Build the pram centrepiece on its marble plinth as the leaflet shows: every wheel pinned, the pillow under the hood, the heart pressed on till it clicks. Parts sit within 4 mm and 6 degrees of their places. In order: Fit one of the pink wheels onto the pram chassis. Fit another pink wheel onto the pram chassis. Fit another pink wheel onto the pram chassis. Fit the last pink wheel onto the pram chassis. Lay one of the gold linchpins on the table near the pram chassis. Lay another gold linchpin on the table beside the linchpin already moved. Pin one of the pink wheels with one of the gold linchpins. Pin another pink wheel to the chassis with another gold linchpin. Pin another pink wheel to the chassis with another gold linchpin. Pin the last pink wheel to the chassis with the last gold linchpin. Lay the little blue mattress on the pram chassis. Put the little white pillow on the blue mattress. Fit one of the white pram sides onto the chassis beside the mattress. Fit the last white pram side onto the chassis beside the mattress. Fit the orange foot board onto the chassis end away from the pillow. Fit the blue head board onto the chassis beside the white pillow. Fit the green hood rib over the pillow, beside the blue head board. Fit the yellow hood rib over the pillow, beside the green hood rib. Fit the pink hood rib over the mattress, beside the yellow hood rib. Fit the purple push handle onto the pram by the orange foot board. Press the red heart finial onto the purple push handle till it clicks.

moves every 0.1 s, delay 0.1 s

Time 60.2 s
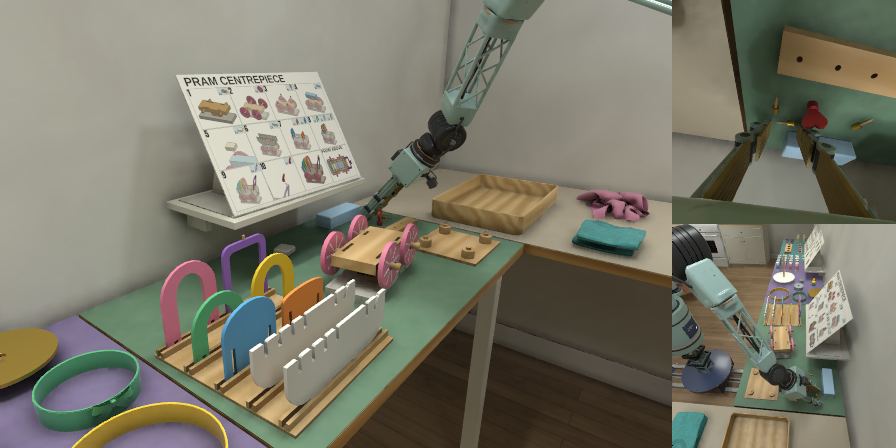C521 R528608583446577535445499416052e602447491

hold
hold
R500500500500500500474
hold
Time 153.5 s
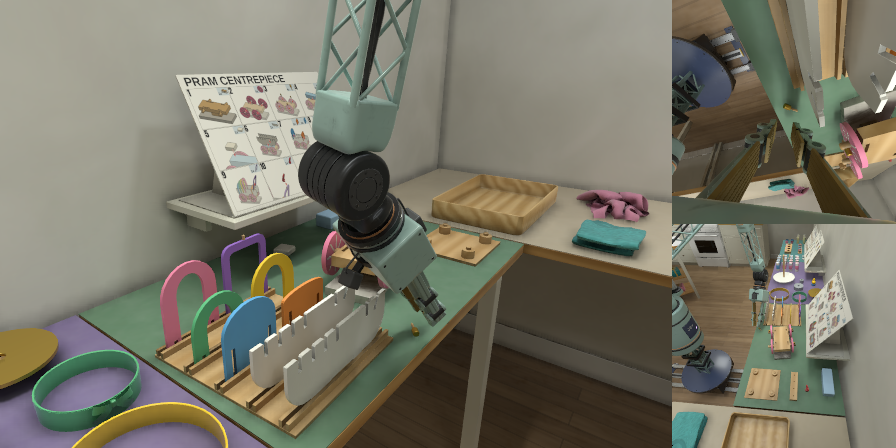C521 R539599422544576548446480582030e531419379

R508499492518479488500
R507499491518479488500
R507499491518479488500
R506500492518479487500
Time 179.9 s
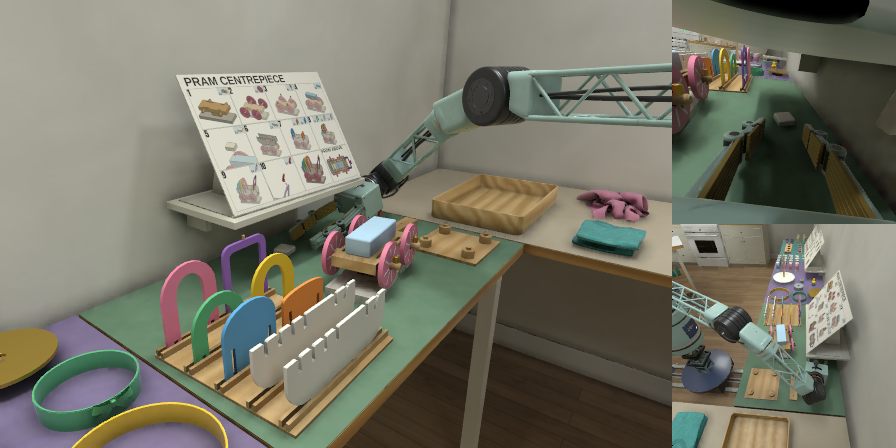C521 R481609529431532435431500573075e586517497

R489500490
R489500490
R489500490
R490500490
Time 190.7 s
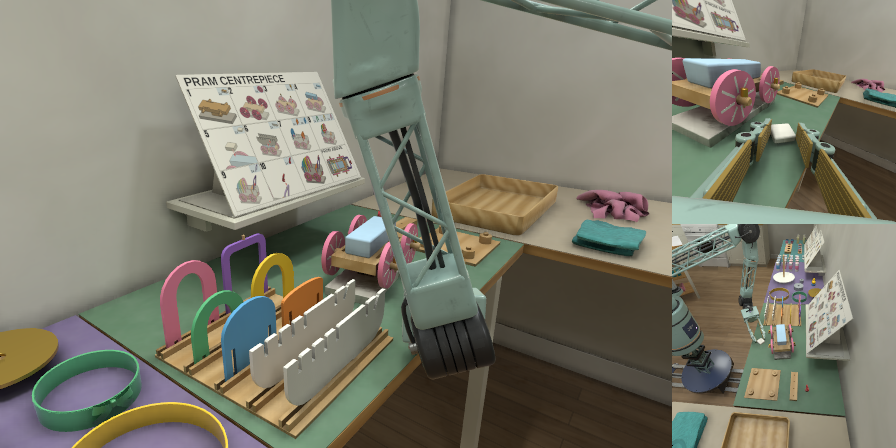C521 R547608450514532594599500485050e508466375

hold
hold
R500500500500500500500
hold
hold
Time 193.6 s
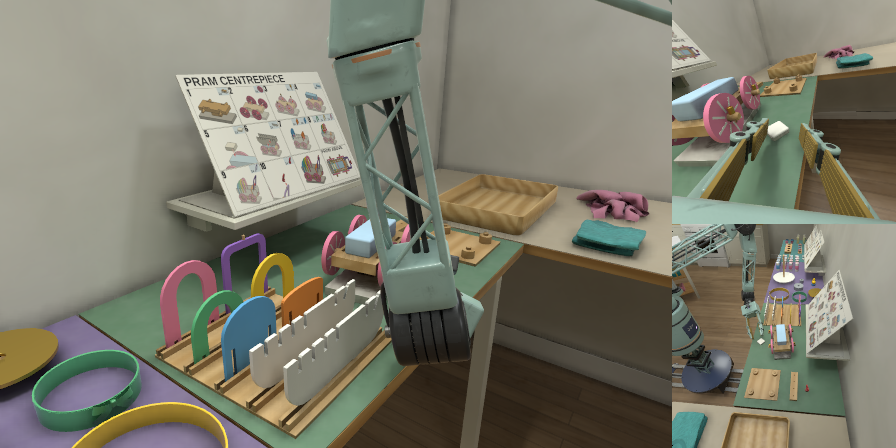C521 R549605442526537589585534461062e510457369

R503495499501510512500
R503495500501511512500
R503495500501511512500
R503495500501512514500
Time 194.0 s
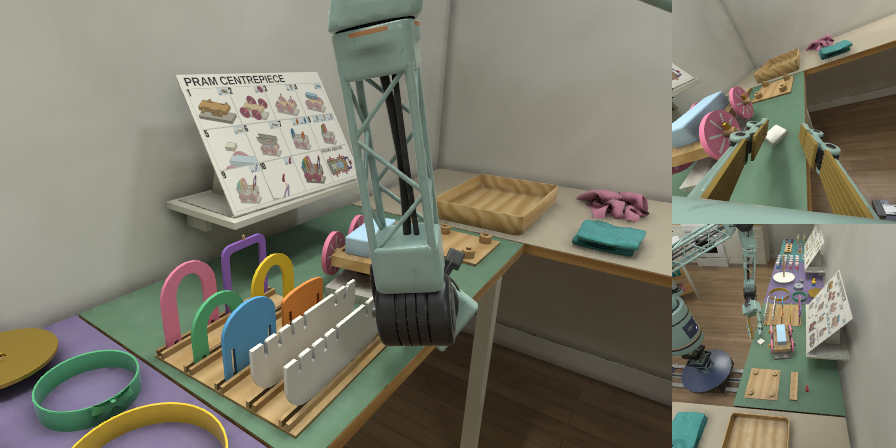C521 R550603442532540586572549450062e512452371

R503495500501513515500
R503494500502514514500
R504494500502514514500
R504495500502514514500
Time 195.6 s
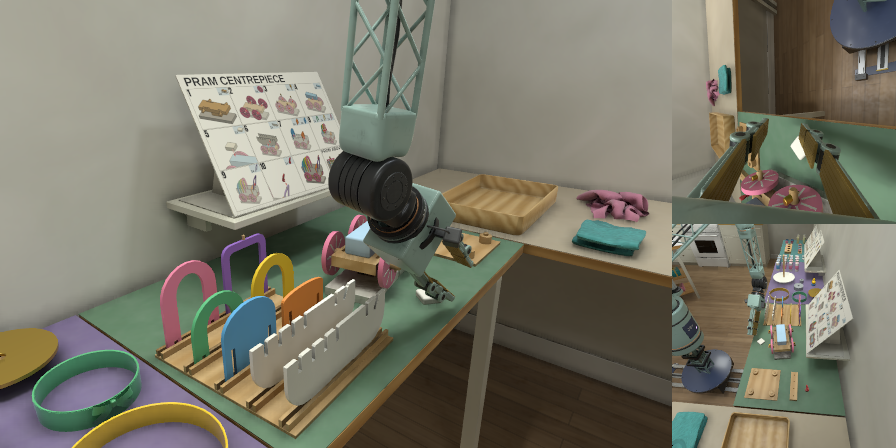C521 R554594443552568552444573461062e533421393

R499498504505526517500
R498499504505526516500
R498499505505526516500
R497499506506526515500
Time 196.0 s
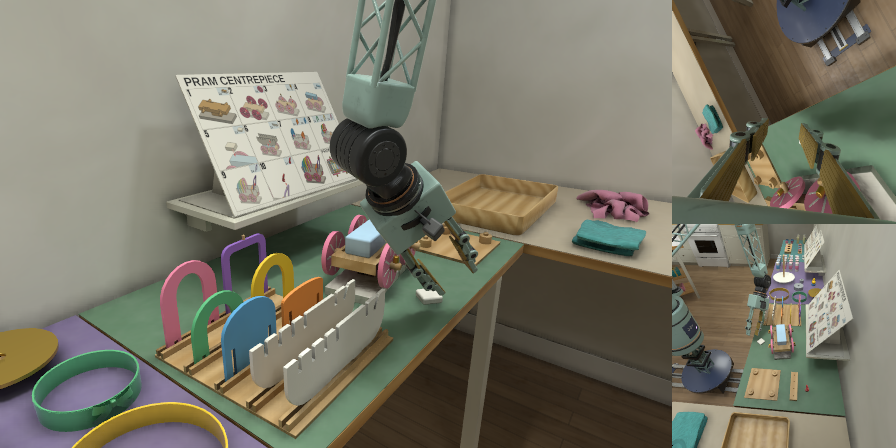C521 R554594445552577538418558494062e540415401

R497500506506527515500
R496501506505528514500
R496501507505528514500
R495501507505528513500
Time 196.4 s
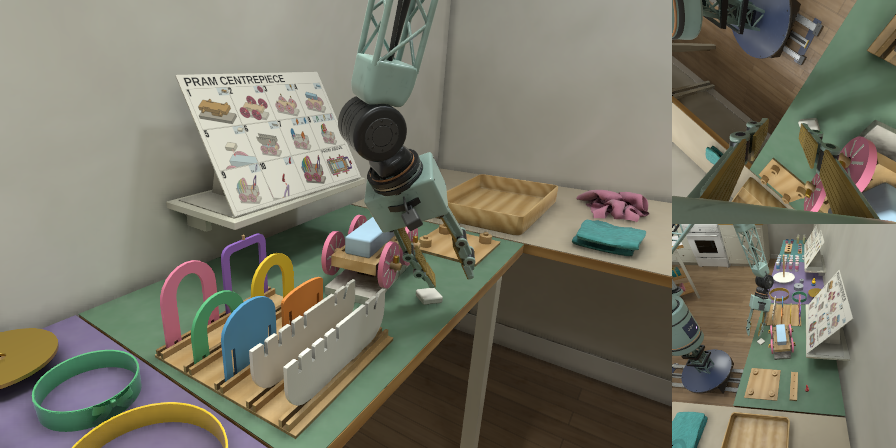C521 R553594447547584526414538533062e547410409

R495502507505528512500
R495502507505528512500
R495502507505529512500
R495501507505529511500
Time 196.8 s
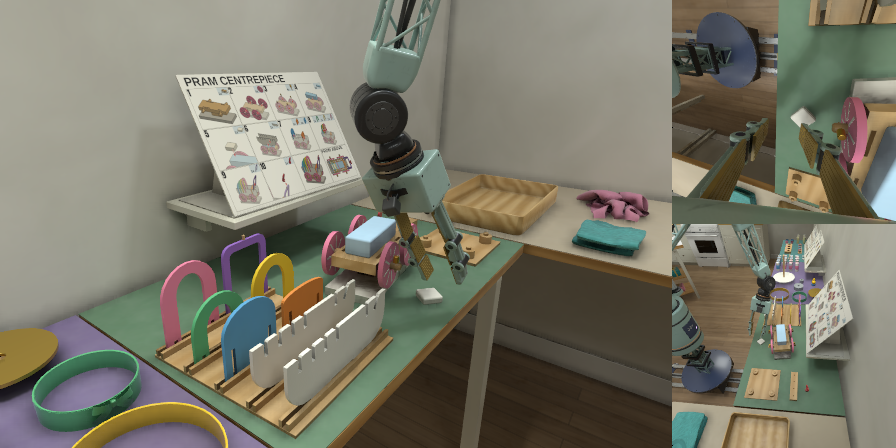C521 R550594450540590515430519569062e553408416

R495501508504529510500
R495501507504527510500
R496502507503525509500
R498505505503520507500
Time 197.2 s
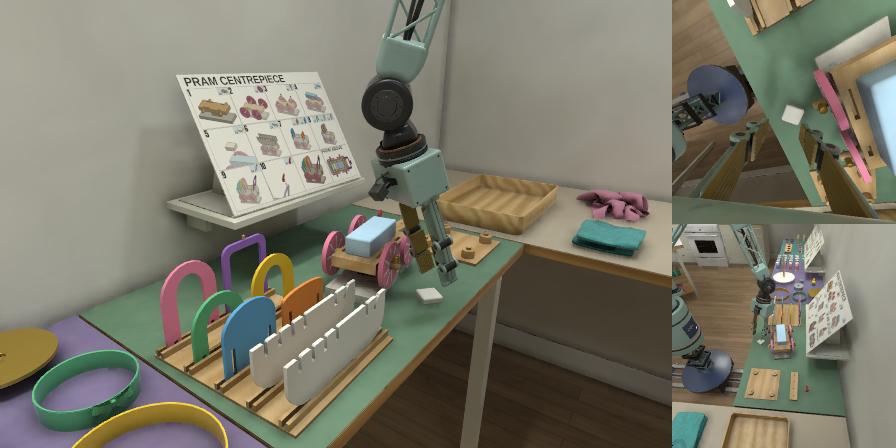C521 R548595453531595507464505593062e559405423

R500508504502514504500
R501511502501508503500
R502512502
R502508501500501501500
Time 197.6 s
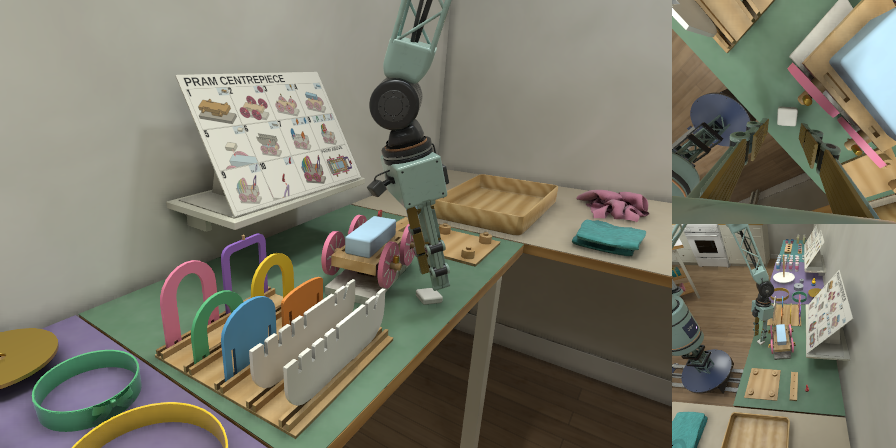C521 R548597455527596504485500599062e561406427

hold
hold
hold
hold
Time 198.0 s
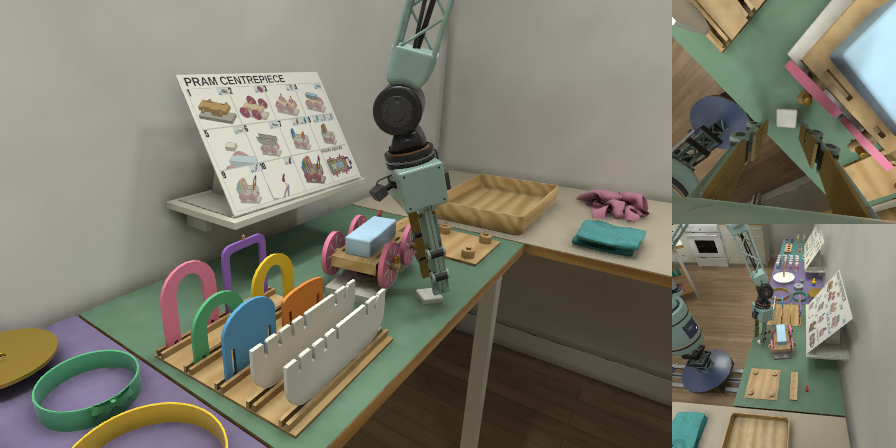C521 R548600455525597503487500599062e561408428

R500502500500498500500
R500503501500497500500
R501506502500495500500
R502509503500494500500
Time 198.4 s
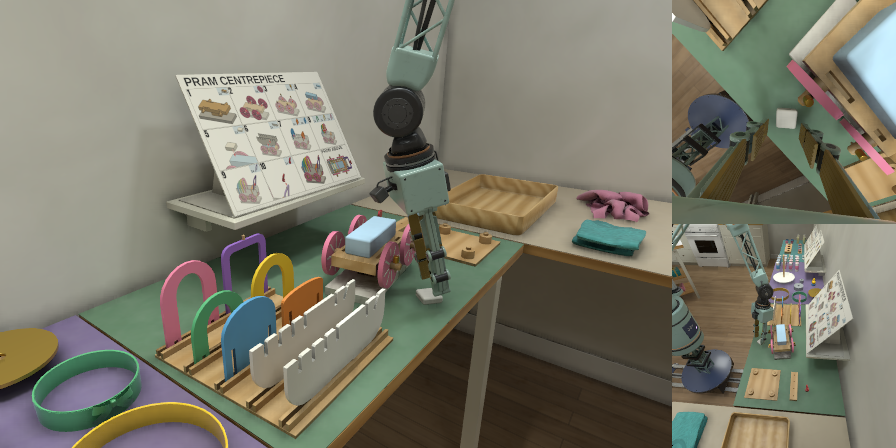C521 R548601455525597504484500599062e560408428

R503513503500495500500
R503514502500497501500
R503512501
R502508500
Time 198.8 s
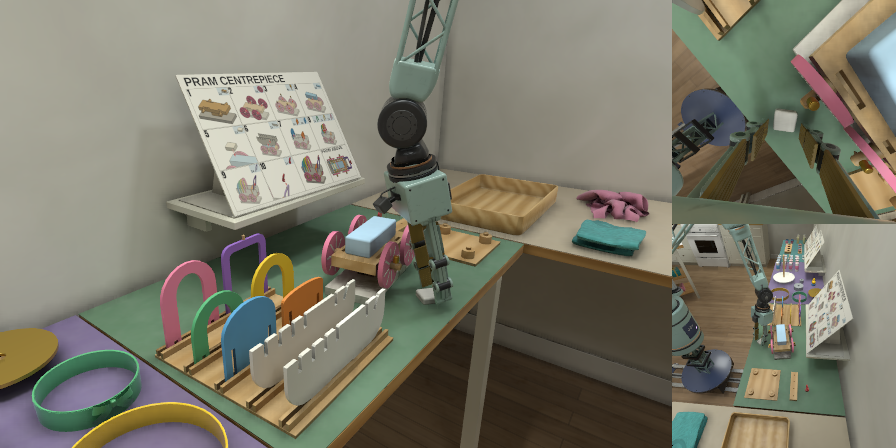C521 R550606456524597505478500598062e558412430

R501504500
hold
hold
R500500500500500500472
hold
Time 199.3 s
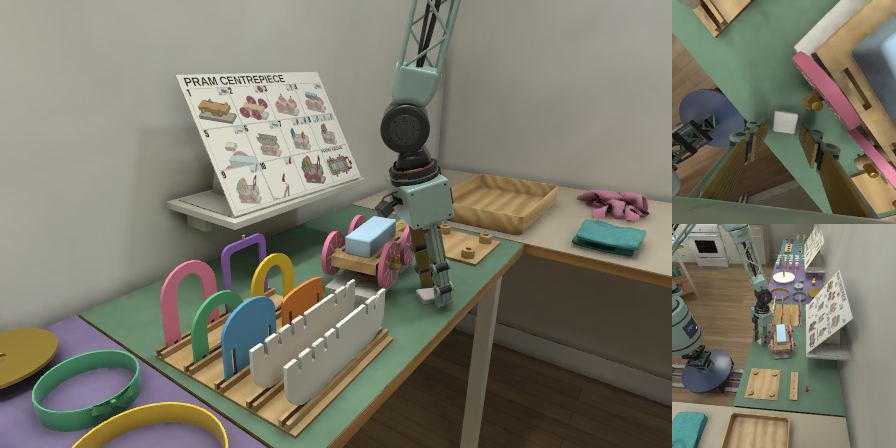C521 R550608456524597506478500598062e558413431

hold
hold
hold
hold
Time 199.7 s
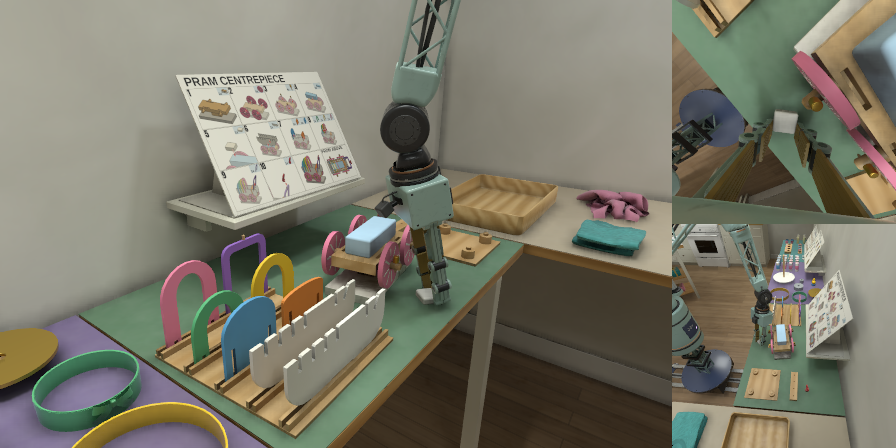C521 R550608456524597506478500598043e558413431

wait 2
R500493500
R498485500500502500500
R494471501500507500500
R488459502500513499500
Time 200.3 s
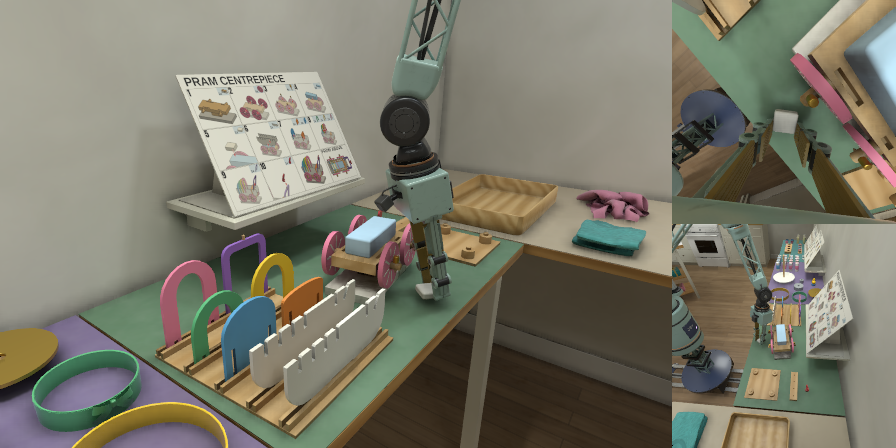C521 R549603456524597505480499598043e559411430

R484448503499517499500
R479444504499520499500
R474448506499521499500
R467457508499521499500
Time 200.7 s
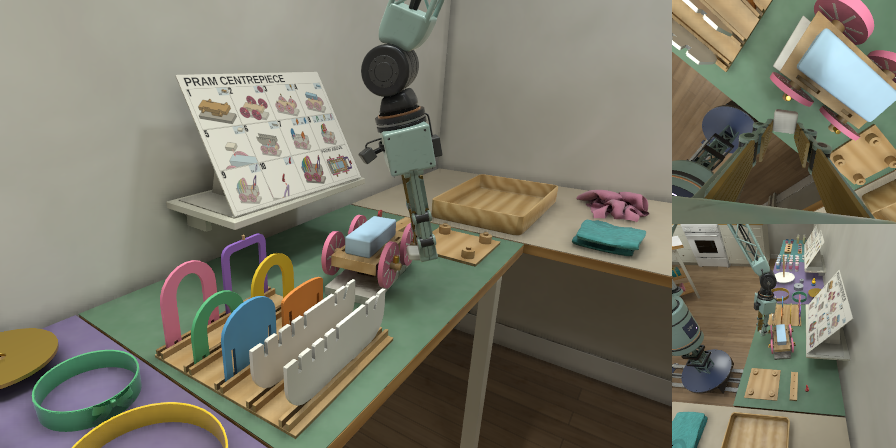C521 R542581458524597500506499600043e568398424

R460471512498521499500
R455482514498520500500
R458491514499517501500
R465496512500514501500
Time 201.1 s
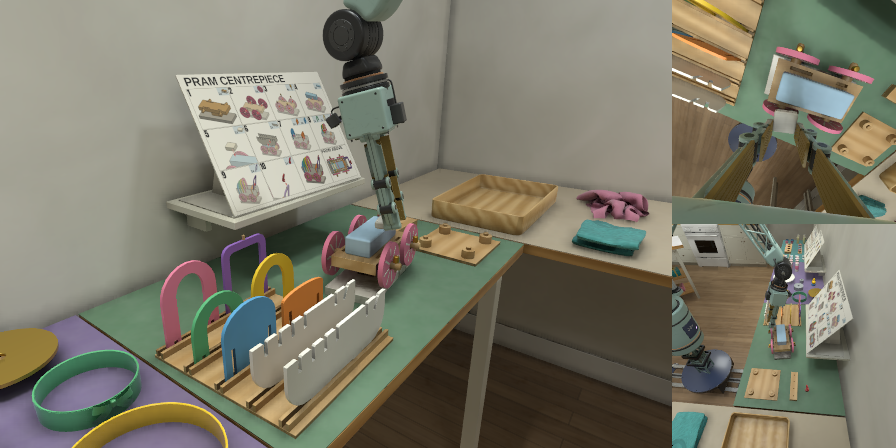C521 R528570462525597492531500595043e568398424

R474502509501510501500
R482508506500507501500
R491511503
R497511502
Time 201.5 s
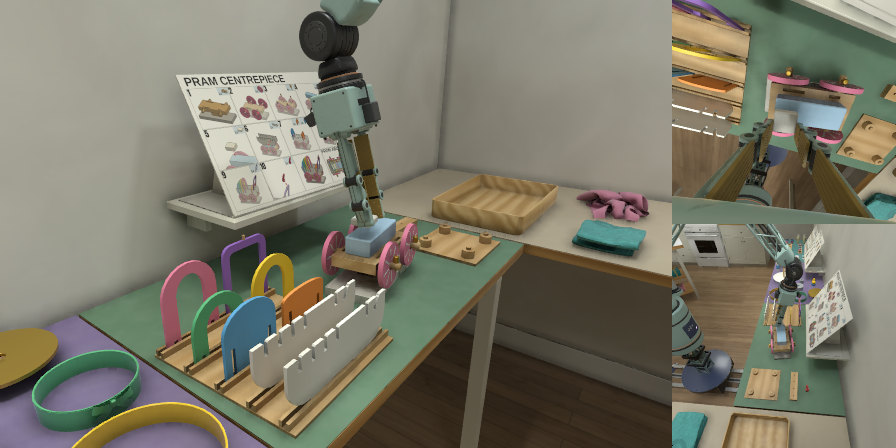C521 R516571466524596488547500589043e563405427

R499507501501500502500
hold
hold
R500500500
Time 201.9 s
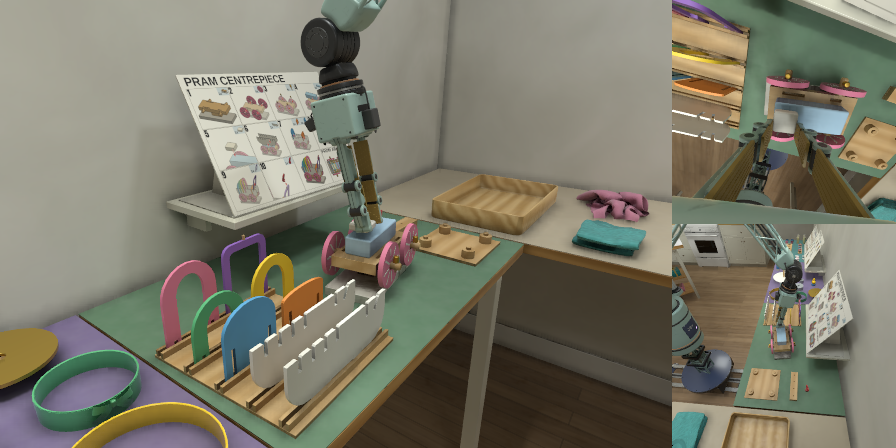C521 R515573467522597488547500588043e562406428

hold
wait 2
R500501499
R501502499
R501503499
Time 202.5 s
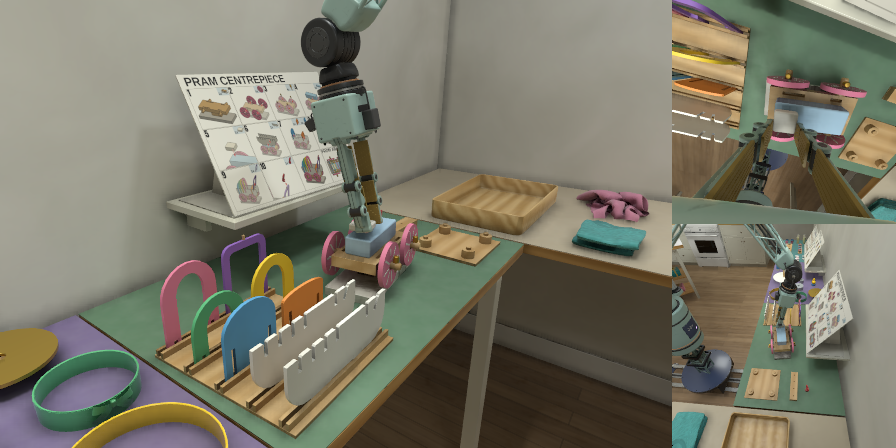C521 R515574467522597488547500588043e562406428

R501504500
R500504500
R500504500
R500504500
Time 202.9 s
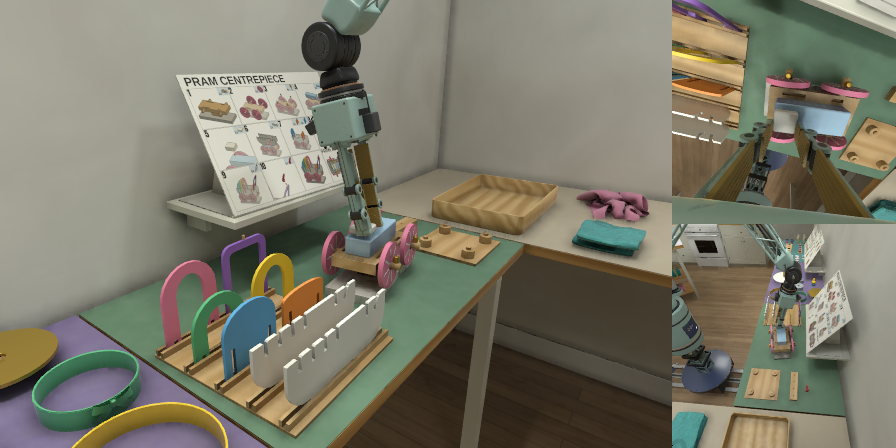C521 R516575467522597488547500588043e562407429

R500504500
R500503500
hold
hold
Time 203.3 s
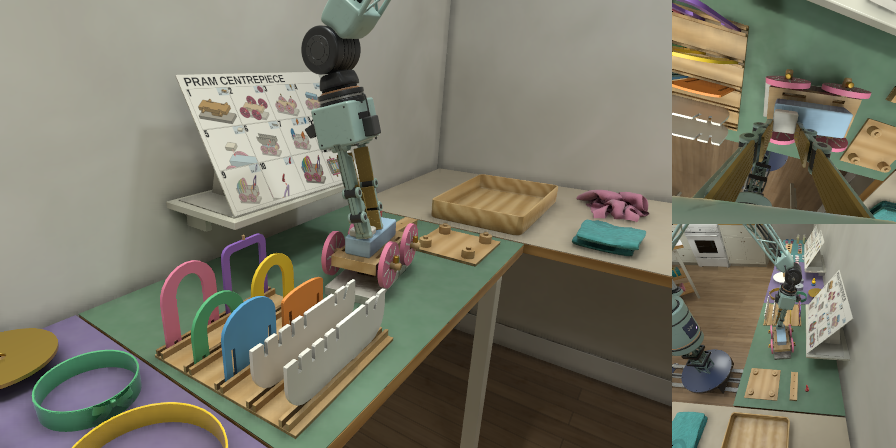C521 R516577467522597488547500588043e561408429

hold
R500501500500500500515
R500500500500500500510
hold
R500500500
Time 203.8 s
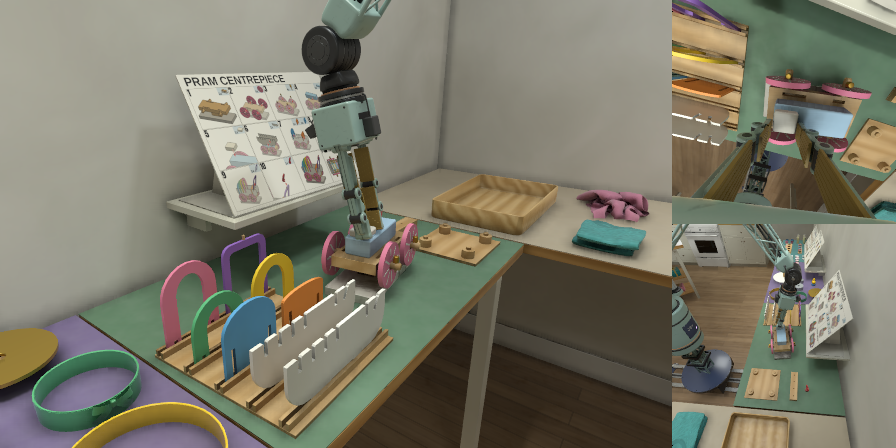C521 R516577467522597488547500588055e561408429

hold
hold
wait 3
R499494501
R497487501500500500479
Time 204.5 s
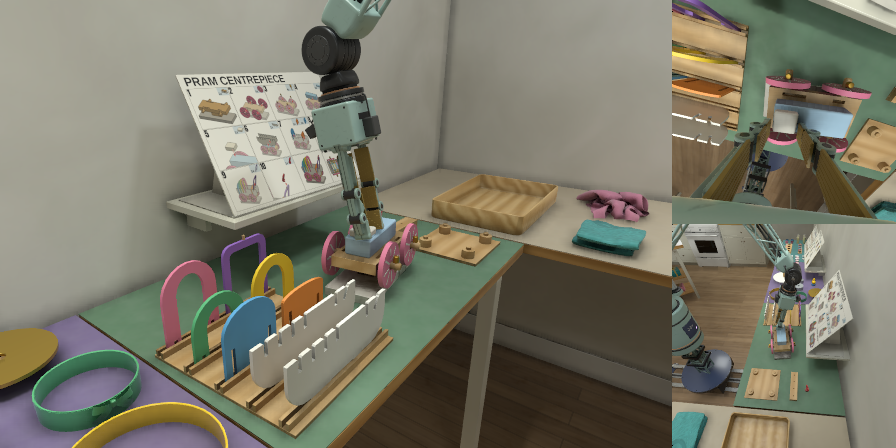C521 R516577467522597488547500588053e561408429

R496483499500499500500
R495484496499497500500
R495490489499493501500
R495496480499489502500
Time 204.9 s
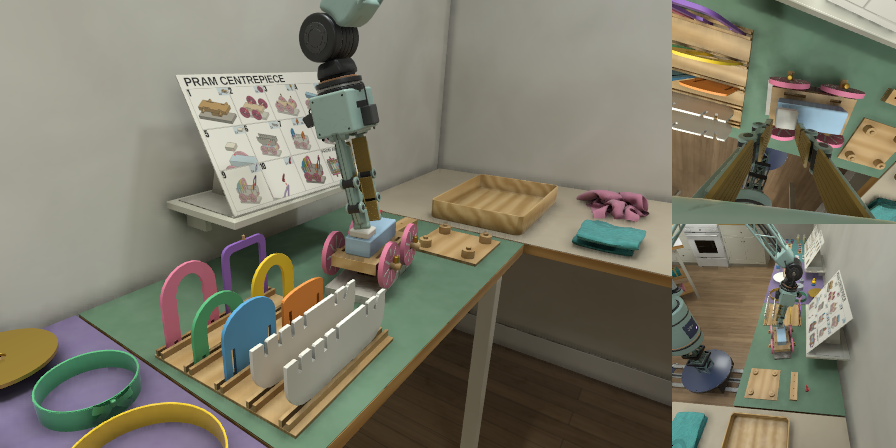C521 R514571466522597488545500589039e563405427

R494499468499483503500
R492499460499478504500
R492500454499475505500
R493502453499474505500
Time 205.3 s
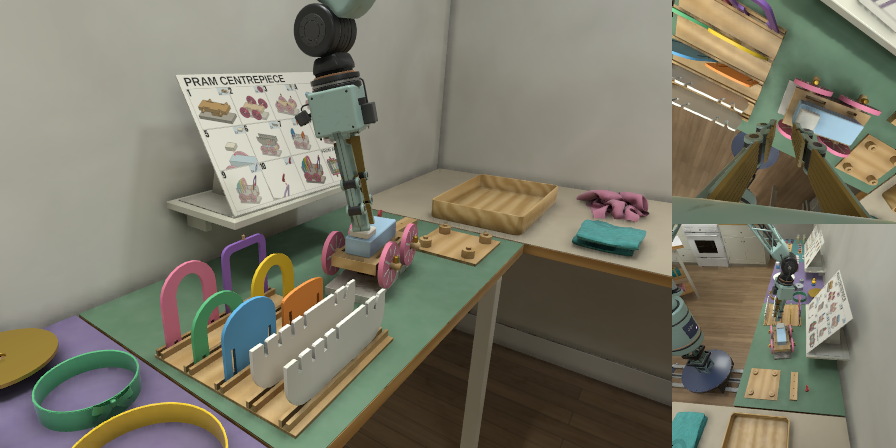C521 R511570454520598492523503597032e562400418

R494503454498474505500
R494505455498474505500
R495506457498474505500
R496507457498474505500
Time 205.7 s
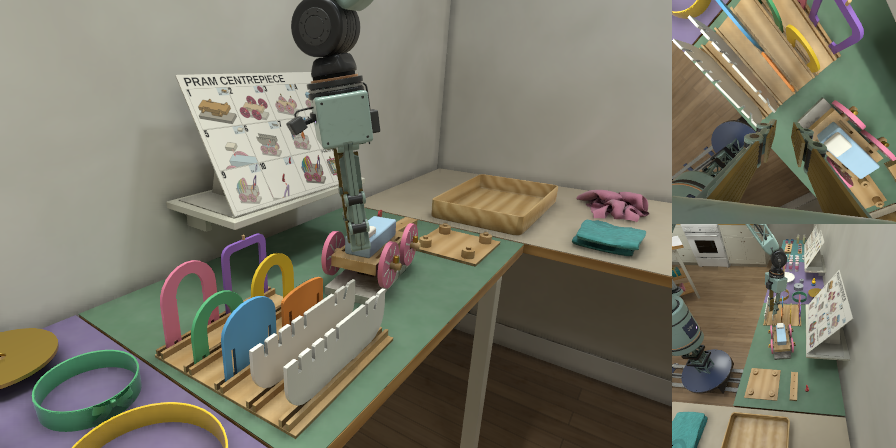C521 R508571435515599499483504599032e560394404

R495507457497474505500
R495507458497474505500
R495507459497474505500
R496507460497476505500
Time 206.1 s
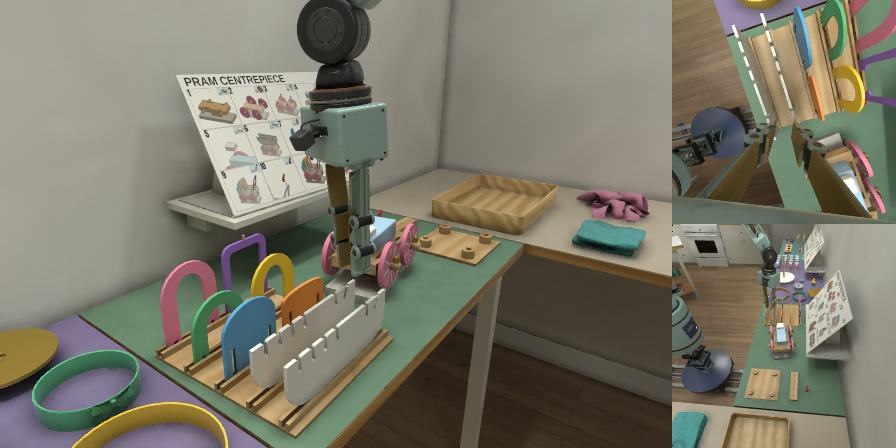C521 R506574416508600502447503584032e559391393

R496506466497480504500
R497505473497483504500
R498508481498488503500
R499512487498492502500
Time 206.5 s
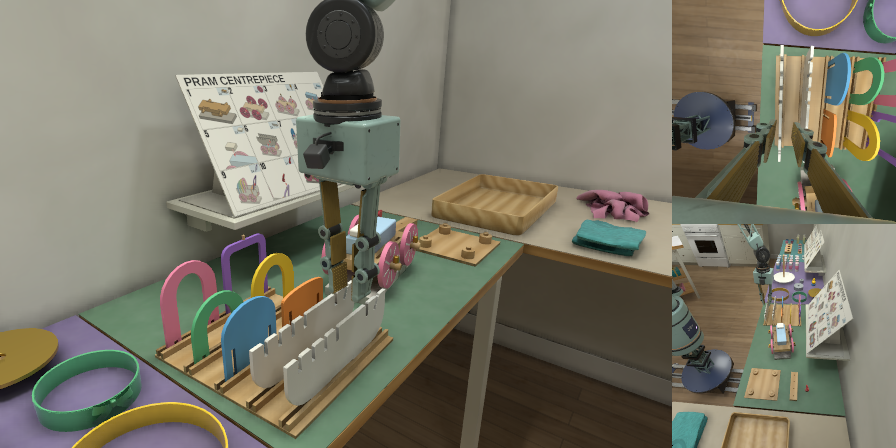C521 R504577402502600502423500563032e558390384

R498514493
R500512498
R500506500499500500500
hold
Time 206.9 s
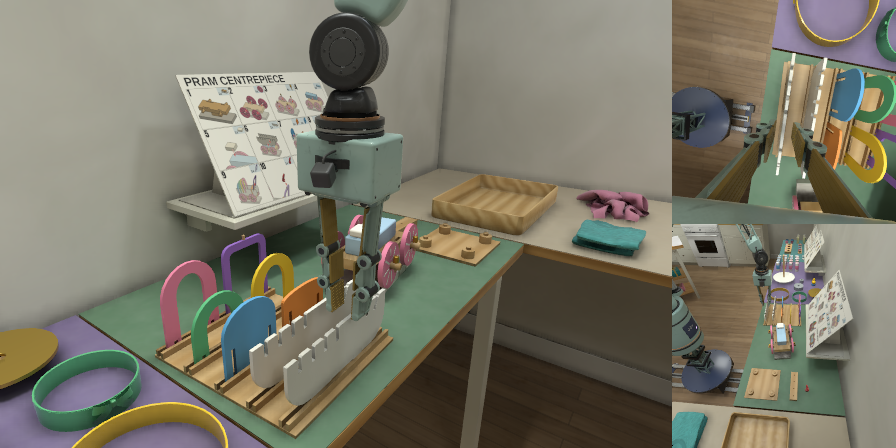C521 R503582398500600500418500558032e555392384

hold
hold
hold
R500504500
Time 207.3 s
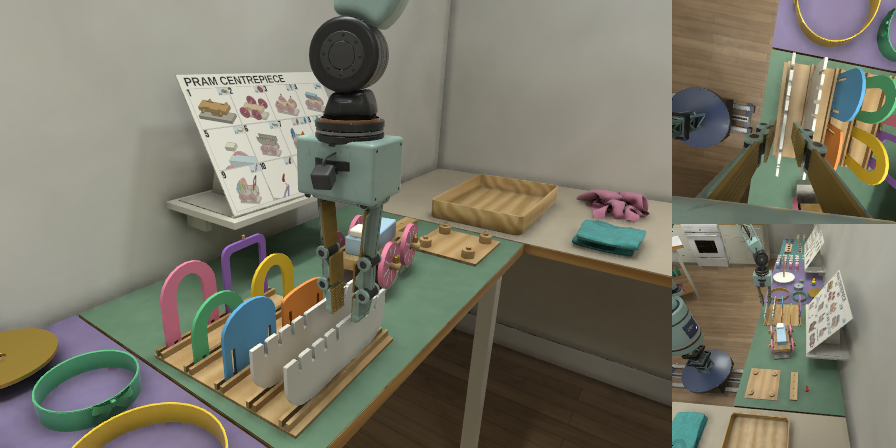C521 R503582398500600500418500557032e555393384

R500508499
R500513499500500501500
R500516499
R500517500
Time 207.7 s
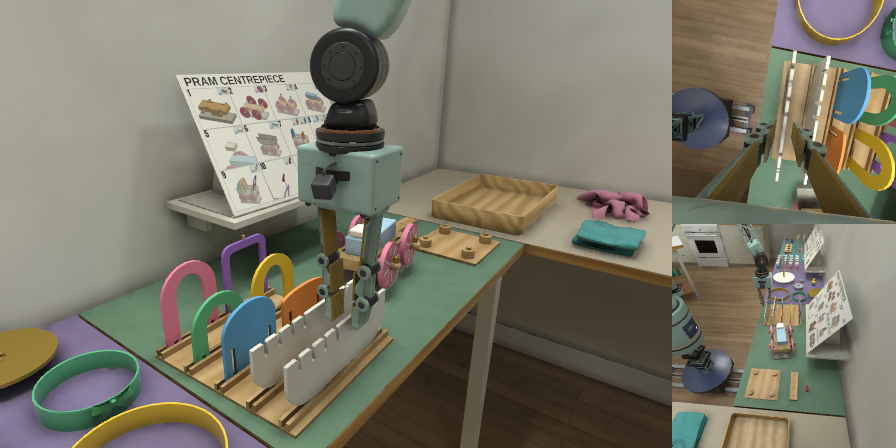C521 R503586398500600500418500557032e553394384

R499516500
R500513500
R500510500
hold
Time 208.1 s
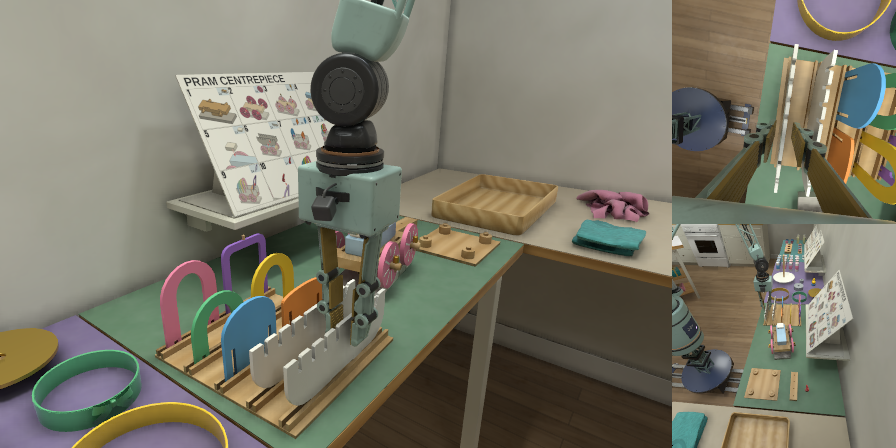C521 R503593398500600500418500557032e548399386

hold
R500500500
R500500500500500500468
hold
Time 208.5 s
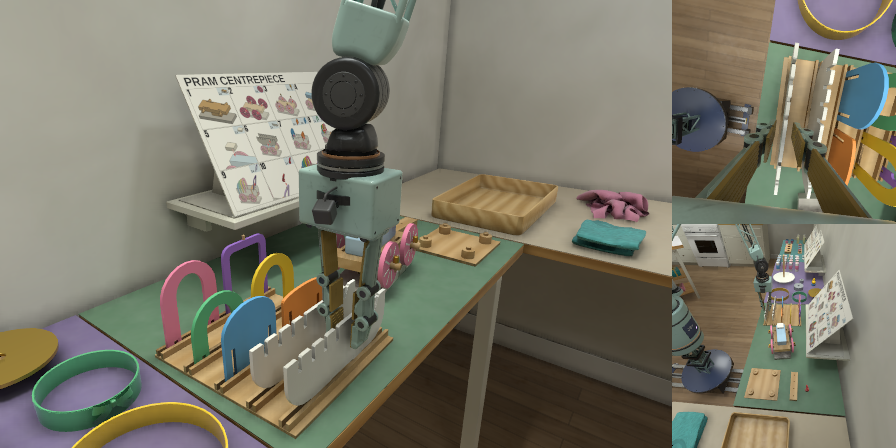C521 R503593398499600500418500557032e548400386

hold
hold
hold
hold
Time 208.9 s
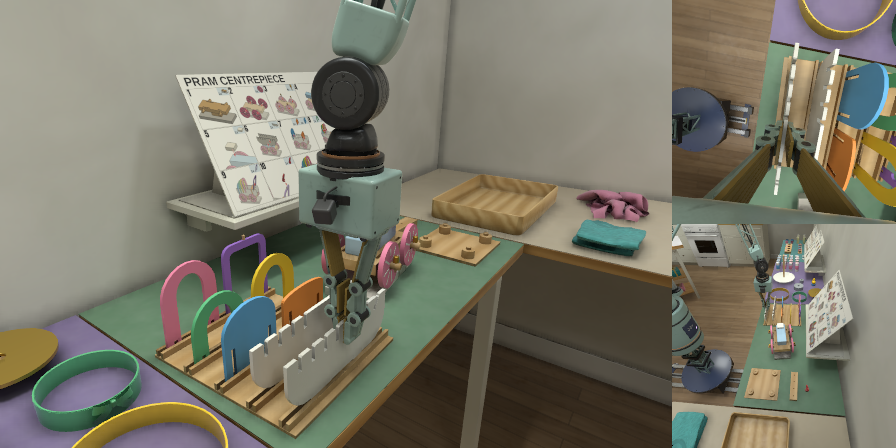C521 R503593398499600500418500557005e548400386

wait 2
R500495500
R500488500
R501482501
R501479504
R504476512
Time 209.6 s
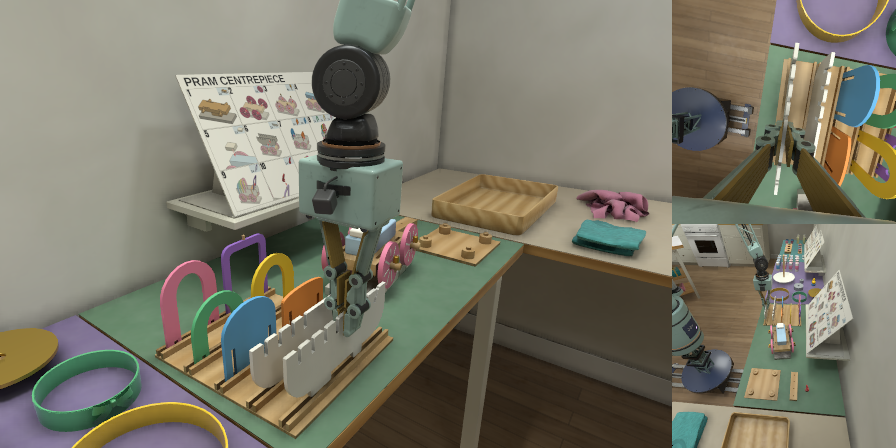C521 R503589398499600500418499557005e551397385

R507473522500499500500
R511468532
R513465541500499499500
R515468549500498499500
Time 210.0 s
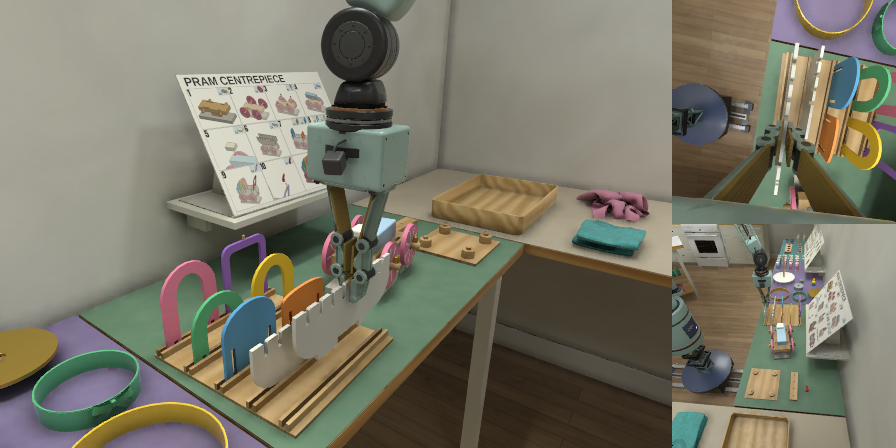C521 R506578406498600500417499556005e560389389

R516475555500497499500
R517482558501497499500
R517486560
R517489560502498499500
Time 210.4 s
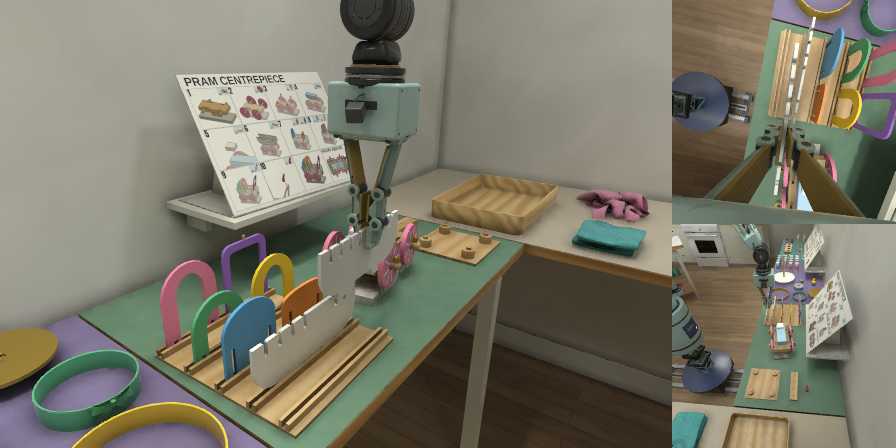C521 R513566428498600498415500553005e573383400

R517489560502497499500
R518491560502497499500
R519495560502497499500
R519503557
